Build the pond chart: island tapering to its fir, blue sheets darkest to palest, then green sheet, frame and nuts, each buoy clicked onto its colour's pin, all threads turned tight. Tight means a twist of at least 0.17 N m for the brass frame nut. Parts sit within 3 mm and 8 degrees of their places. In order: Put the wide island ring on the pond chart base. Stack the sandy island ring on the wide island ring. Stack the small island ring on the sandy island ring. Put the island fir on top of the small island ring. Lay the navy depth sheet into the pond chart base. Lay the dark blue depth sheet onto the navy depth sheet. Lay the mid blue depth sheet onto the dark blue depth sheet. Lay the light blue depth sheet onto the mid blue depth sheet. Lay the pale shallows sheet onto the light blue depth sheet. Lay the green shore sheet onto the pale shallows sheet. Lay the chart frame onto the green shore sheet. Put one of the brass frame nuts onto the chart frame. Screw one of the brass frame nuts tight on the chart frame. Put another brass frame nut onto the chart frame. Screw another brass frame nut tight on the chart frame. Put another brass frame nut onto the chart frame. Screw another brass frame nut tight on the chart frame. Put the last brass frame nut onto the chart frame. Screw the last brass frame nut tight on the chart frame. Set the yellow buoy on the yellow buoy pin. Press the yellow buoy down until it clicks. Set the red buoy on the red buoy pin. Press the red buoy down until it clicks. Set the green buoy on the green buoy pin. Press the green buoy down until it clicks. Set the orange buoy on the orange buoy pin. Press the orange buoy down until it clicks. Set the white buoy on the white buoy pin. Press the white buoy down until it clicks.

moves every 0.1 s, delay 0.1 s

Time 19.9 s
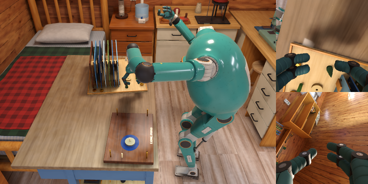C538 R540637669444445438582453467020t500481645i512518647m488518647e624715674 L491706544500600500408500461043t500531629i512471631m488471631e505639472

L490507555501466500500
L485508545501465501500
L481508534500465501500
L483507524500471500500
L488505517501479500500
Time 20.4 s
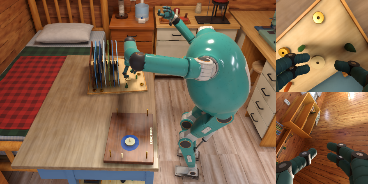C538 R540637669444445438582453467020t500481645i512518647m488518647e624715674 L484710570501600500448500415043t500531629i512471631m488471631e499641498

L494502508501490501500
L498500502500497501500
hold
hold
L500509500
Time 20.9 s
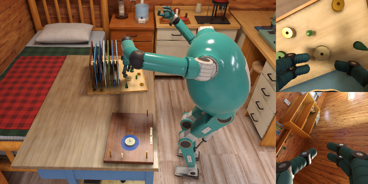C538 R540637669444445438582453467020t500481645i512518647m488518647e624715674 L481711575500600500465500406043t500531629i512471631m488471631e499642504

L500517500
L500521500501500500500
L500521500
L501518500
L500513500
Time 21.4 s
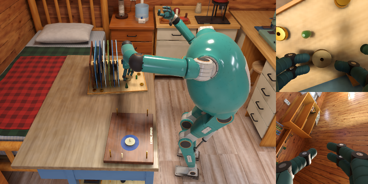C538 R540637669444445438582453467020t500481645i512518647m488518647e624715674 L481720575500600501465501406043t500531629i512471631m488471631e498647504

L500507500
hold
Li500499500
Lt500495500i500504500m500504500
L500502500t500494500i500505500m500505500
hold
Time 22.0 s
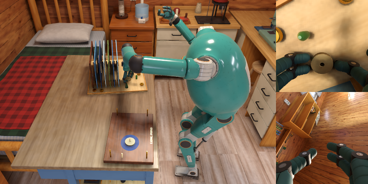C538 R540637669444445438582453467020t500481645i512518647m488518647e624715674 L481723575500600501465501406041t500530629i512472630m488472630e498649504

Li500505500m500505500
Lt500502500i500501500m500501500
Lt500500499i500502499m500501499
Lt500498499i500502499m500502499
hold
Lt500496499i500503500m500503500
L500502500
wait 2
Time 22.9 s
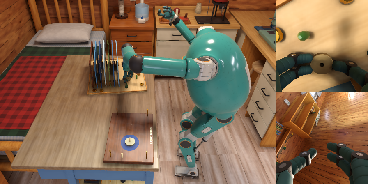C538 R540637669444445438582453467020t500481645i512518647m488518647e624715674 L481723575500600501465501406034t500527629i512476630m488476630e498649504

L500496499
L500489498
L501479495
L503472487
L505472469
L508475453e508479452
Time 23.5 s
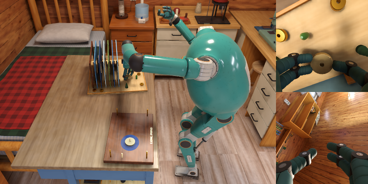C538 R540637669444445438582453467020t500481645i512518647m488518647e624715674 L482715572500600501465501406034t500526629i512476631m488476630e498644500

L509479445
L507481442
L504485441
L501488440
L498492439
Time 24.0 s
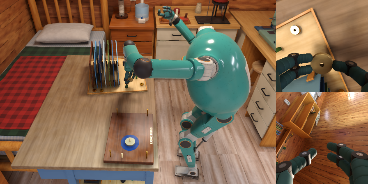C538 R540637669444445438582453467020t500481645i512518647m488518647e624715674 L485704543500600501465501406034t500526629i512476631m488476630e506636472

L496494438
L494496439i500504499m500503499e533494458
L493498440
L492499439
L493501438
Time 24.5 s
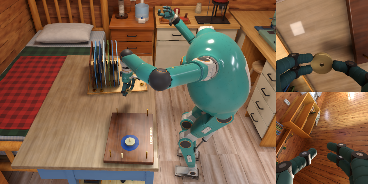C538 R540637669444445438582453467020t500481645i512518647m488518647e624715674 L483701510500600501465501406033t500526629i512476631m488476630e523634447

L495501438
L496503439
L497505439
L499506439
L501508440
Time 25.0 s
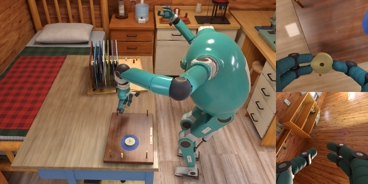C538 R540637669444445438582453467020t500481645i512518647m488518647e624715674 L481702476500600501465501406033t500526629i512476631m488476630e541634433

L502509441
L503509443
L503509448
L502507461
L501504475
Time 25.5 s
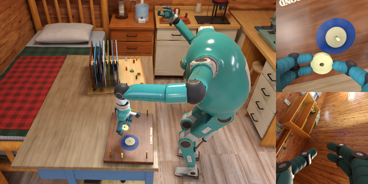C538 R540637669444445438582453467020t500481645i512518647m488518647e624715674 L482707445500600501465501406033t500526629i512476631m488476630e553633428

L500502488
hold
hold
hold
L501500500
L503501499
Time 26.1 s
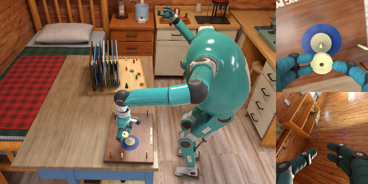C538 R540637669444445438582453467020t500481645i512518647m488518647e624715674 L482708438500600501465500406033t500526629i512476631m488476630e554633428

L505502499
L506502499
L506501499
L505501498
L505501498e505503498
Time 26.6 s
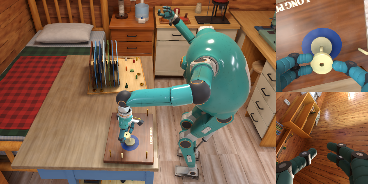C538 R540637669444445438582453467020t500481645i512518647m488518647e624715674 L485709438500600500465500406033t500526629i512476631m488476630e556633427

L505502499
L505502500
L505503499
L505504499
L504504499
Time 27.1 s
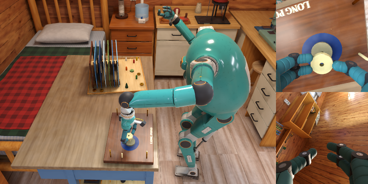C538 R540637669444445438582453467020t500481645i512518647m488518647e624715674 L487710437500600500465500406033t500526629i512476631m488476630e559633426

L503504499
L501505499
L500506500
L500506500
L500505500
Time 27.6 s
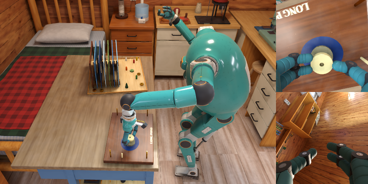C538 R540637669444445438582453467020t500481645i512518647m488518647e624715674 L489712437500600501465500406033t500526629i512476631m488476630e559633426

L500505500
L500506500
L500506500
L500506500
L500506500
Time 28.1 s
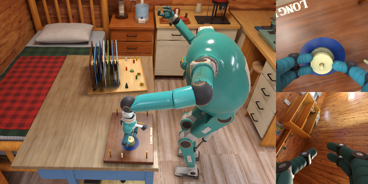C538 R540637669444445438582453467020t500481645i512518647m488518647e624715674 L489715437500600501465500406033t500526629i512476631m488476630e559633426

L500505500
L500503500
L500502500
hold
L500500500
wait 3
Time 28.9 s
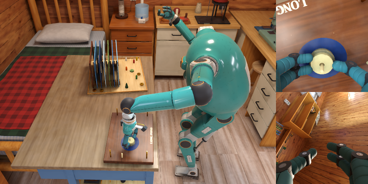C538 R540637669444445438582453467020t500481645i512518647m488518647e624715674 L489717437500600501465500406033t500527629i512477630m488477630e558634426

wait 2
Lt500497500i500503499
L500499500t500499500i500501500m500501500
L500498500t500501500i500499500m500499500
L499497500t500502500i500498500m500498500
L500490500t500503500i500496500m500496500
L500482501t500504500m500496500
L499476506t500502500i500496500
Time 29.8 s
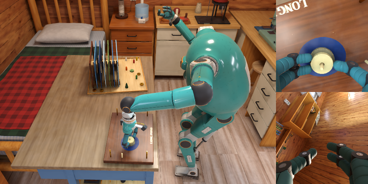C538 R540637669444445438582453467020t500481645i512518647m488518647e624715674 L488715437500600500465500406038t500529629i512474631m488474630e559633426

L498475514t500497500i500501500m500500501
L495482533t500493499i500503499m500503499
L493492550t500495500i500503500m500503500
L491497559t500496499i500503499m500503499
L491497561t500493497i500506498m500506498
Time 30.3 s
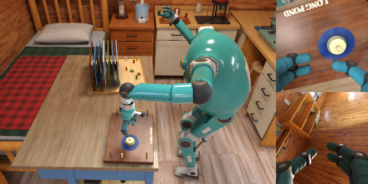C538 R540637669444445438582453467020t500481645i512518647m488518647e624715674 L487705450500600500465500406035t500526629i512474630m488474630e556633427

L493497561t500501500i500501500m500501500
L494498560t500498499i500504499m500504499
L495499561500500500500t500504502i500498501m500498501e463503519
L496500560i500498501e463502522
L497500560e463501526
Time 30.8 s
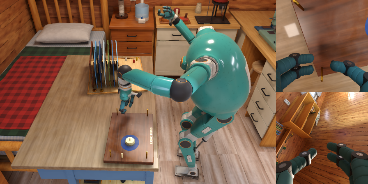C538 R540637669444445438582453467020t500481645i512518647m488518647e624715674 L483704484500600500465500406028t500523628i512478629m488478629e538635435

L498501560
L498500561
L499501560
L500502561
L501502561
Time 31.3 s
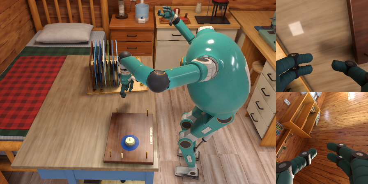C538 R540637669444445438582453467020t500481645i512518647m488518647e624715674 L482704517500600500465500406033t500526629i512476630m488476630e517637452

L501503560e473501547
L502503561
L502504560
L503505560
L503505560
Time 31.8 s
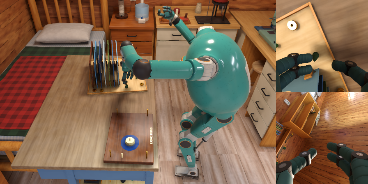C538 R540637669444445438582453467020t500481645i512518647m488518647e624715674 L482706550501600500465500406033t500526629i512476630m488476630e503639479

L504506560
L505508559500500501500
L506509559
L506509556
L506508551
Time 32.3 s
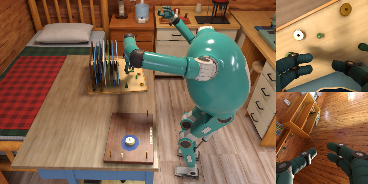C538 R540637669444445438582453467020t500481645i512518647m488518647e624715674 L485709583500600499466499406033t500526629i512476630m488476630e499643510

L505506538
L503504524
L501502512
hold
hold
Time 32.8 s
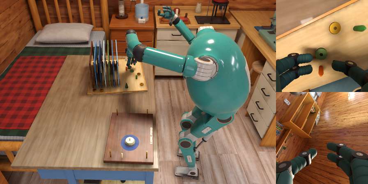C538 R540637669444445438582453467020t500481645i512518647m488518647e624715674 L487712601500600499465499406033t500526629i512476630m488476630e503647529

hold
L500508500
L500516501
L500520500501500500500
L500520500
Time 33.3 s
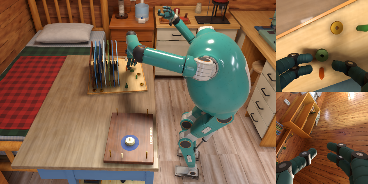C538 R540637669444445438582453467020t500481645i512518647m488518647e624715674 L487716601500600500465500406033t500526629i512476630m488476630e503649529

L500516500
L501512500
L501506500
hold
L500501500
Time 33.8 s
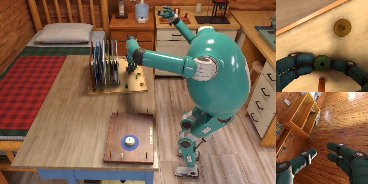C538 R540637669444445438582453467020t500481645i512518647m488518647e624715674 L487723601500600501466501406033t500526629i512476630m488476630e502653529

Lt500495500i500504500m500504500
Lt500494500
Li500505500m500504500
Li500504500m500504500
Lt500503500i500499500m500504500
Lt500501500i500501500m500501500
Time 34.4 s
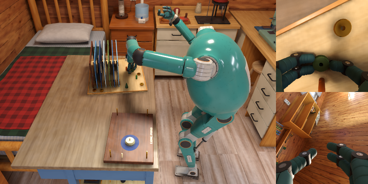C538 R540637669444445438582453467020t500481645i512518647m488518647e624715674 L487723601500600501465500406024t500521629i512480630m488480630e502653529

Lt500499499i500502499
hold
Lt500496499i500503500m500501500
L500501500m500502500
hold
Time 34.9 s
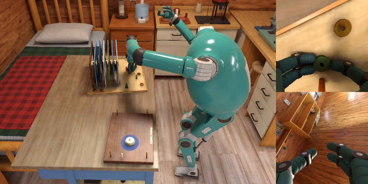C538 R540637669444445438582453467020t500481645i512518647m488518647e624715674 L487723601500600501465501406024t500522629i512481630m488481630e502653529

L500502500
hold
hold
L500496500
L499490499
L499480495
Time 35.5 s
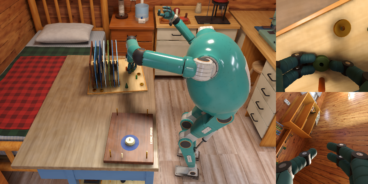C538 R540637669444445438582453467020t500481645i512518647m488518647e624715674 L487722601500600501465501406023t500521629i512481631m488481631e502652528

L498473486
L495475468e493479467
L493481452i500503499m500503499
L492484444
L493485441
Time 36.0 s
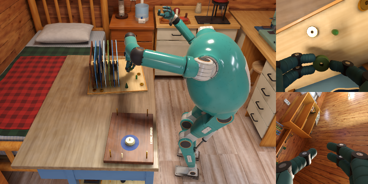C538 R540637669444445438582453467020t500481645i512518647m488518647e624715674 L485710585499600501465501406023t500521629i512481631m488481631e500644515

L494488441
L494490441
L495491440
L496492439
L496494439
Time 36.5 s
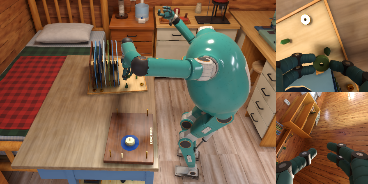C538 R540637669444445438582453467020t500481645i512518647m488518647e624715674 L482704552499600501465501406023t500521629i512481631m488481631e501639483

L497495441
L497496439e526494452
L498497440e529494456
L498498440e531496459
L499499440
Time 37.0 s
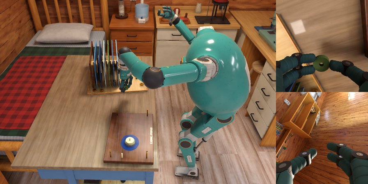C538 R540637669444445438582453467020t500481645i512518647m488518647e624715674 L480702519499600501465501406023t500521629i512481631m488481631e515636456

L499500439499500499500
L500501440
L501502440
L502503440
L502504439
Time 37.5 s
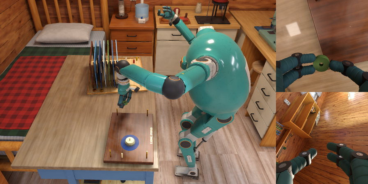C538 R540637669444445438582453467020t500481645i512518647m488518647e624715674 L480702486500600501465501406023t500521629i512481631m488481631e533636437

L503505440
L504507440
L504508441
L504508444500500500500
L504507450
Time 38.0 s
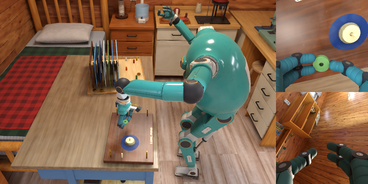C538 R540637669444445438582453467020t500481645i512518647m488518647e624715674 L482706453500600501465501406023t500521629i512481631m488481631e550634429

L503505462
L502503476t500498500i500504498
L501502489
hold
L500500500
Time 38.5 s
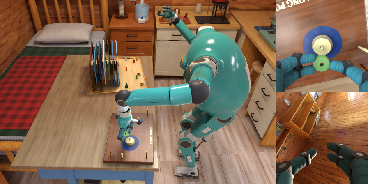C538 R540637669444445438582453467020t500481645i512518647m488518647e624715674 L483708438500600501465501406023t500521630i512481631m488481631e555633427

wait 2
L502501499
L504501499
L506501498
L506502498e506502498
L505502498
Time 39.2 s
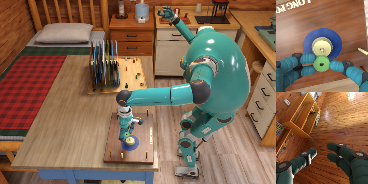C538 R540637669444445438582453467020t500481645i512518647m488518647e624715674 L485708438500600500465500406023t500522630i512481630m488481631e557632427

L504501498
L505502498
L504504499
L503504499
L503504499
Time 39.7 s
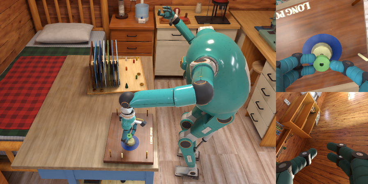C538 R540637669444445438582453467020t500481645i512518647m488518647e624715674 L488709437500600500465500406023t500522630i512481630m488481631e559633426

L503505499
L502506499
L500506500
L500506500
L500505500
